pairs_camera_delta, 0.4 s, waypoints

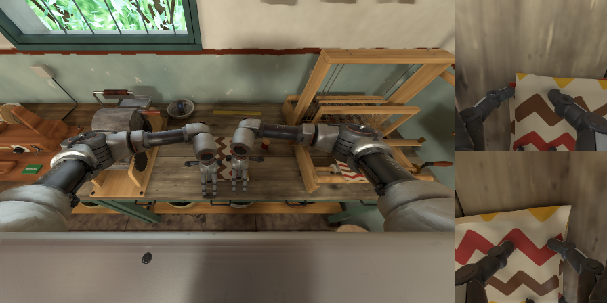R 51 88 733, -1 52 85, 0 85 -52, 43, tips 0 -32 145, 23 102 129, 0 29 146, -23 102 129. L -78 104 722, 0 50 86, 0 -86 50, 44, tips 0 32 145, 23 -103 129, 0 -30 146, -23 -103 129. Base. Head 0 56. Camera 1557, 0 -56 -83

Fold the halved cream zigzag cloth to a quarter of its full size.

R: position x=+12 y=+1 z=+2 rotation rx=+0.2 ry=+0.1 rz=-0.1 grip=+3 thumb thumb_x=+0 thumb_y=+0 thumb_z=+0 index index_x=+0 index_y=+0 index_z=+0 middle middle_x=+0 middle_y=+2 middle_z=+1 ring ring_x=+0 ring_y=+1 ring_z=+0 | L: position x=+0 y=+0 z=+3 rotation rx=+0.2 ry=+0.0 rz=+0.1 grip=+1 thumb thumb_x=+0 thumb_y=+0 thumb_z=+0 index index_x=+0 index_y=+1 index_z=+0 middle middle_x=+0 middle_y=-1 middle_z=+2 ring ring_x=+0 ring_y=+0 ring_z=+0 | base forward=+0 left=+0 turn_left=+0.0
